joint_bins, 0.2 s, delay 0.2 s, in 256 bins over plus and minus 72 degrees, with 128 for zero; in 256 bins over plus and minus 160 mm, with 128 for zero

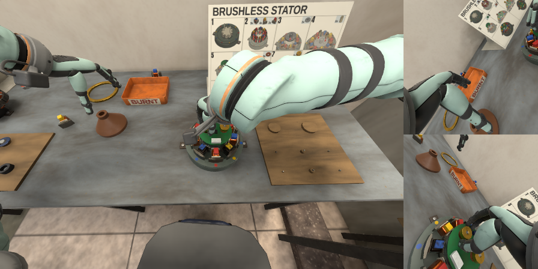R joints 109 47 -68 129 100 -104 118, 427 9 945, -1 0 -100, 92 39 -1, 30, tips 12 18 104, 20 61 105, 5 61 105. L joints 55 68 4 129 127 -134 89, 463 267 1004, 0 0 -100, -97 26 0, 81, tips 13 10 103, 18 -89 104, 3 -90 105. Torso joints 138. Base. Head 3 41. Camera 215 6 1231, 54 4 -84, 6 -100 -2

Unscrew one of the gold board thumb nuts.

152 116 106 114 152 133 161 97 128 128 128 128 128 128 128 128 128 128 128 128 128 128 128 128 255 128 128 128 128 128 128 128 128 128 129 128 128 128 128 128
